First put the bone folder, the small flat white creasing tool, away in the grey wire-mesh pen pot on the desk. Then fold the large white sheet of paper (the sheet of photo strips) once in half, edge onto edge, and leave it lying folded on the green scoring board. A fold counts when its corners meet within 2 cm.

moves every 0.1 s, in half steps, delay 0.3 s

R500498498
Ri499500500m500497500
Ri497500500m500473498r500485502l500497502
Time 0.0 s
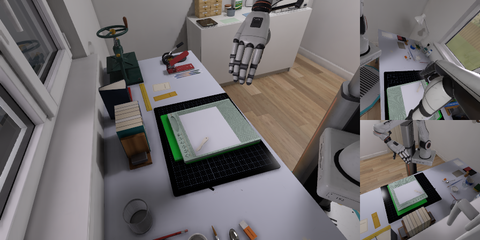C544 R563603420500600499452500412136t521485675i530648677m506649678r482650673l460647646e631529365

Ri494500500m501438479r501441491l502469509
Ri493500499m502424446r502417458l509424494
Rm503447440r503432425l510415454
Rm502479459r502471436l506448436
Rr501495468l501487452
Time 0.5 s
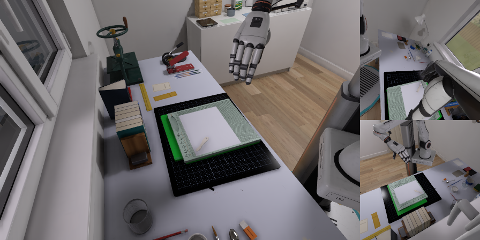C544 R563603420500600499452500412117t521484675i525648677m506598665r483605669l462624654e631529365

R501500496m500499491l500501483
Ri500501500m500500493r501500497l501502492
R497504496498508502500t500506501i500496500
R491512493493520505500t500511501i500490500
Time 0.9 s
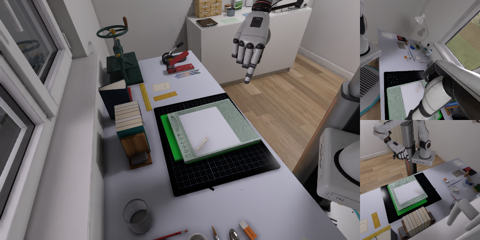C544 R563603420500600499452500412097t521484675i522643678m509562612r485557596l469554590e631529365

R487518492491528507500t500514501i500488500
R485520492491532507500t500513500i500489500
R485520492491532507500t500512500i500488500
R485520490491532509500t500512500i500488500
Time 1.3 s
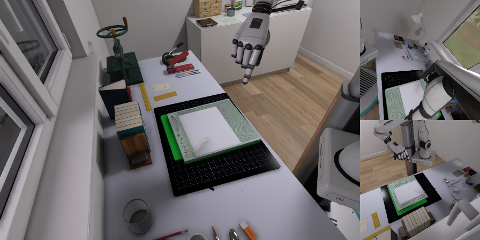C544 R562605419498600496444495417084t522493676i522635678m509562605r486557594l470556585e632528364

R485520490493532509500t500513500i500489500
R485520490493532507500t500512500i500488494
R483522490493532507500t500509498i500488487
R481522488493532507500t500509493i501488480
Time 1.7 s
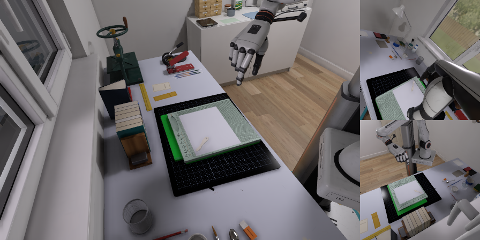C544 R558609418492599489426487434060t522509677i522619678m509562605r486557594l470556585e635527361

R481522488493532505500t500510485i501490485
R479524487493532505500t501508485i502492493
R479526487493534505500t500503491i501497498
R479526487495534505500t501505492i500497499
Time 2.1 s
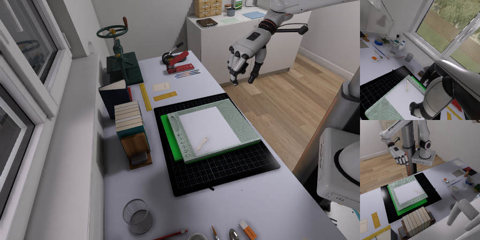C544 R554614416485598486413480454037t522524672i523602660m509562605r486557594l470556585e638526357

R478526485496532503500
R476528485496532503500i500499500
R474528485498532502500t501502499
R476528485498532502500t500502500
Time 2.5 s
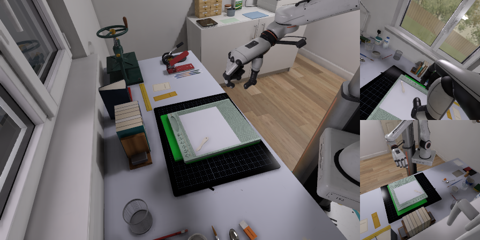C544 R549620414479597485405476478026t523532657i524596656m509562605r486557594l470556585e640525352

R474528483500528502500t500502500
R474530485500526500500t500504499i500498499m500500499r500500499l500500499
R474528485500526500500t501503500i500499500m500500501r499500500l500499500
R474526485500526500500t500503499i500498499m500500499r500500499l500500499
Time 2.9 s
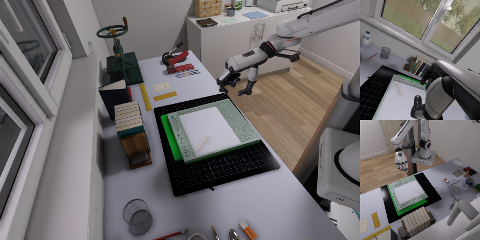C544 R544626411475596487403475499023t524535655i524596656m509562605r486557594l470556585e642525348

R476528485500524498500t501504499i501495499m500500496r500501496l501501497
R474528485502522496500t500499500i500500501m500500501r500500501l501500500
R472528484502522496500t500498501
R472526482502520496500m500500503
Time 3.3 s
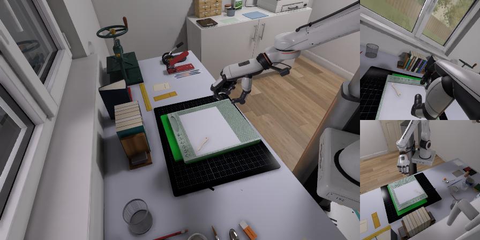C544 R537633408474596491405476521018t524539654i524594656m509562604r486557593l470555584e643524345

R474528485502520496500i500501500
R472528484503520494500
R472528484503518492500
R472526484505518493500
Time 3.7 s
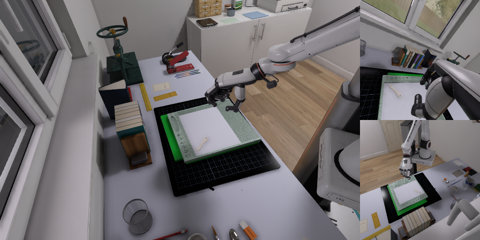C544 R532640406477597495409480536019t524538655i524595657m509561605r486557594l470555585e641524346

R477522487503514494500
R485512490502508496500
R491504495502506496500
R491504495502506498500
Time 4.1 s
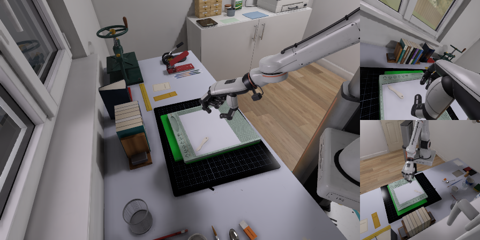C544 R526647403482598500414485548020t524537655i524595657m509561605r486557594l470555585e636525348

R486502496502506498500
R488504497502506498500
R491510493501506496500
R485518490499512492500
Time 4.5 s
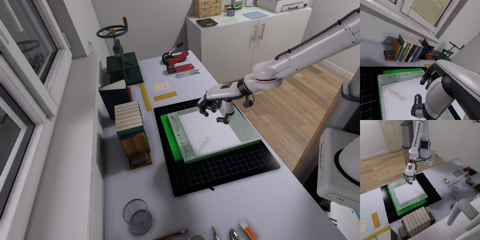C544 R524649402485599501416486552020t524537655i524595657m509561605r486557594l470555585e634525348

R475522489498516486500
R473526489498518484500
R475526487498516484500
R485514490499510492500
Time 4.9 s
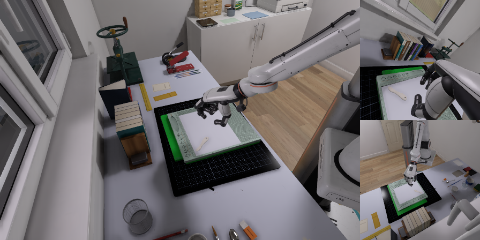C544 R521653401489599503420490559020t524537655i524595657m509561605r486557594l470555585e629526350

R496500498
hold
hold
hold
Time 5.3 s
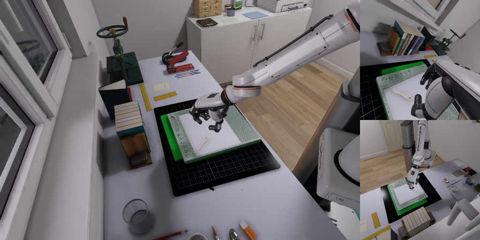C544 R517657399498600502425498566020t524537655i524595657m509561605r486557594l470555585e622528351

hold
R502498498
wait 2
R500502498
R501522496500496500500
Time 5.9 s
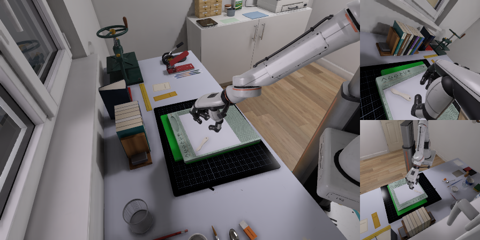C544 R518657399498600502425497566020t524537655i524595657m509561605r486557594l470555585e623528351

R501542494500494498500
R501554494500494498500
R499556494500494500500
R501556494500494502500
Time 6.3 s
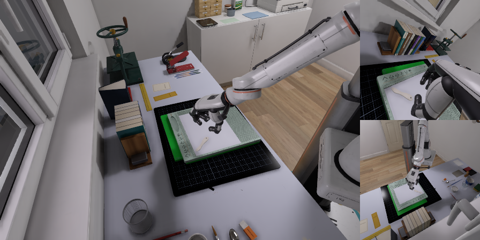C544 R518662399499600502423498564020t524537655i524595657m509561605r486557594l470555585e620529352

R499550494500496502500
R499540494500496500500
R501528496
R500516498
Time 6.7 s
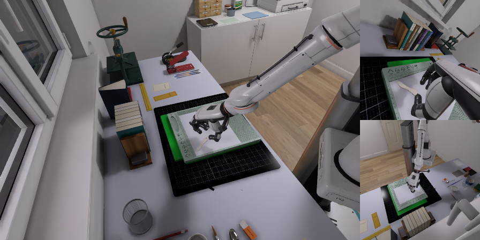C544 R517673398499600502421498561020t524537655i524595657m509561605r486557594l470555585e613531355

R502514498
R500510498
R502506498t500501500
hold
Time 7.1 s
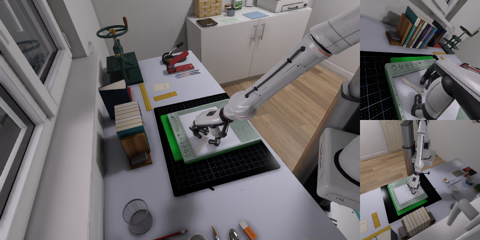C544 R517679397499600502420498560020t524537654i524595656m509561605r486557594l470555585e608534357

R502506498
Rt500501501i499500501
hold
R502502498
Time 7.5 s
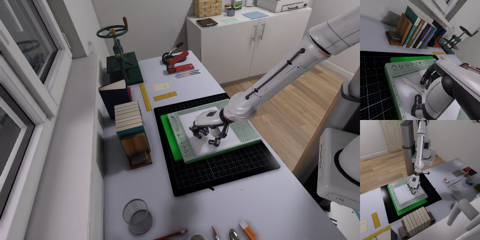C544 R517679397498600502420498560020t524537654i524595656m509561605r486557594l470555585e608534357

R502496498t500502501
R502496498
Rt500501500
Rt500499500
Ri500500499
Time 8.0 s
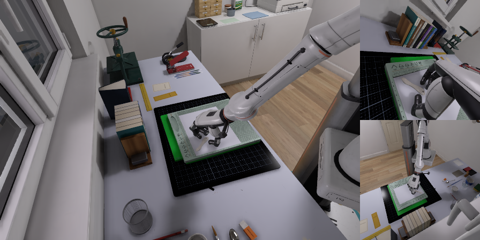C544 R517679397498600502420498560019t524538655i524596657m509561605r486557594l470555585e608534357

Rt500500499i500498499
Rt501505500i501495500
R500498500
Ri500495500
Rt500502500i500495500
R502498498i501495500
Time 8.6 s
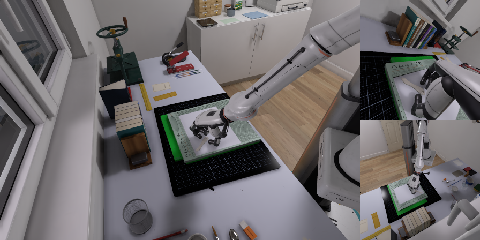C544 R517679397499600502420498560015t524541655i524593657m509561605r486557594l470555585e608534357

Rt500502500i501495500
Rt500503500i501494500
Rt500504500i500495500
Rt500504500i500494500
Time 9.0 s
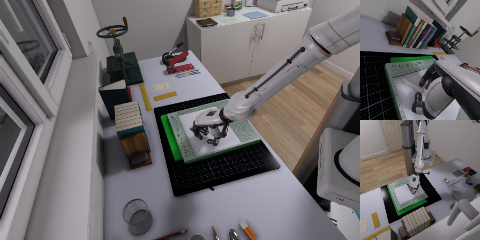C544 R517679397499600502420498560009t525544655i525587657m509561605r486557594l470555585e608534357

Rt500500499i500499499
Rt500501498i500497498m500500499r500500499l500500499
Rt500503497i501496497m500500496r500500496l500500497
Rt500504498m500500495l501500496
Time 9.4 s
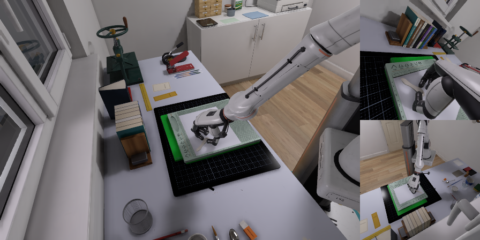C544 R517678397499600502420498560004t524546656i525582658m509561605r486557594l470555585e608534356

Rm500500495r500500496l501501496
Rt501505499m500500495r500500496l501501496
Rm500500496r500500496
Ri501495498m500500496r500501496l500501497
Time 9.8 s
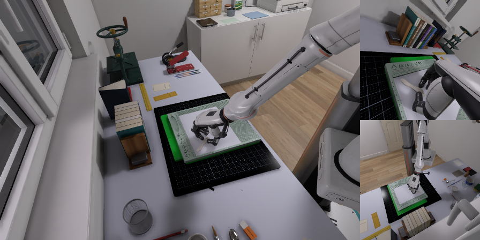C544 R517679397499600502420498560005t524546654i526582657m509562601r486557590l470555581e608534356

R500492500t501508497i501493497m500500496r500501497l500501497
R500486500t501510496i501491496m500500496r500501497l500501497
R502478498m500501496r499501497l500501497
R502472498t501511496i502490496r499501497
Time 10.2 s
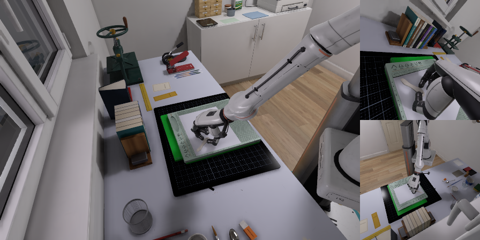C544 R517678397499600502420498560005t525546655i526582657m509562595r486557585l470557577e609534356

R500462498t501511495m500502498r499502498l500501498
R500454500m500502498r500502498
R500450500
R502450500500500500500m500500499r500502499l500501499
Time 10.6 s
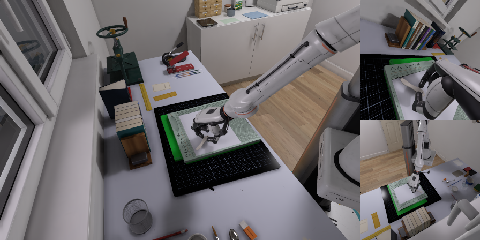C544 R517674397498600502420498560005t525546655i526582657m509562591r486558582l469558574e611532355

R502458498
R500474498
R500492498500500500500
hold
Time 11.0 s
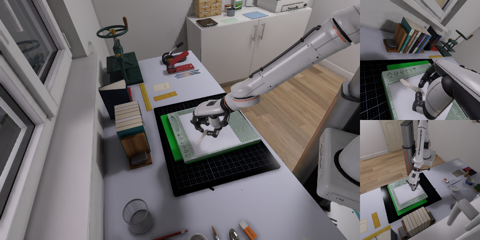C544 R517663397498600502420498560006t525546655i526582658m509564589r486560580l469559572e620529352

hold
R495494491491508505500
R490488483481518510500
R485484474470528512500
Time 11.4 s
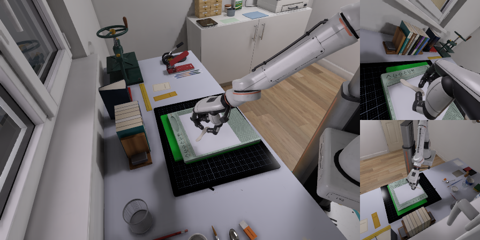C544 R517661397498600501420498560005t525546655i526582658m509564589r486561580l469560572e620529352

R482482469466532514500
R480482467464534514500
R478482463460536515500
R477480461458536517500
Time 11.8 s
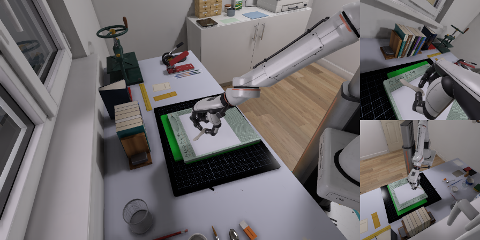C544 R514659392490599486431503572005t524546655i526582658m509564589r486561580l469560572e621528351

R477480459458536517500
R477480457458538517500
R477482455458538517500
R477482455458538515500
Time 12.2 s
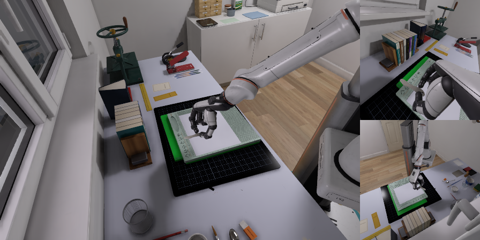C544 R508654383472589463451520585005t524546655i526582658m509564589r486561580l469560572e622528351

R478482453456538513500
R476482451456538513500
R474484448456536511500
R476484449455534508500
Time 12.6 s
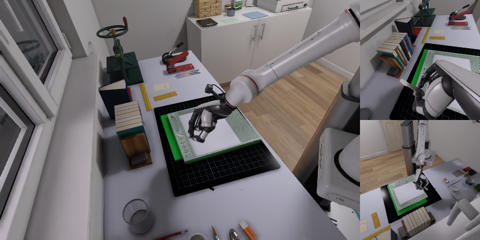C544 R501650373450570449473543586005t524546655i526582658m509564589r486561580l469560572e623528350

R476484449453534508500
R476486449453534506500
R477490447451534504500
R477492445451532502500
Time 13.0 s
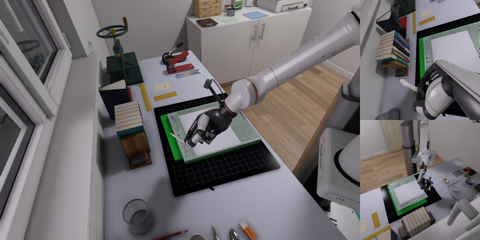C544 R495645362430548447492569572005t524546655i526582658m509564589r486561580l469560572e622528348

R479492445451530502500
R479492443450530500500
R479494443448530497500
R477496443450528498500
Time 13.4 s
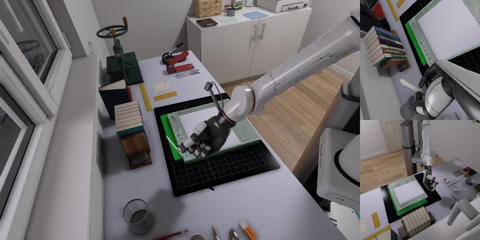C544 R489643352417530452504588548005t524546655i526582658m509564589r486561580l469560572e621528347

R479498443450528496500
R479498441448528495500
R479498441448526495500
R479498441450526494500
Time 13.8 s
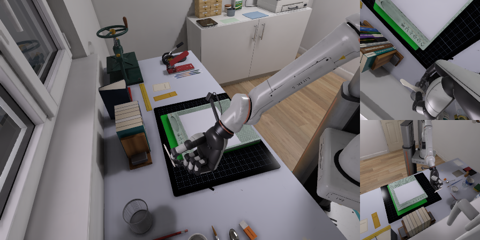C544 R483641340407514467513599505005t524546655i526582658m509564589r486561580l469560572e616529345

R479496441448524493500
R477498443449524491500
R477498447449524491500
R472496448449524491500
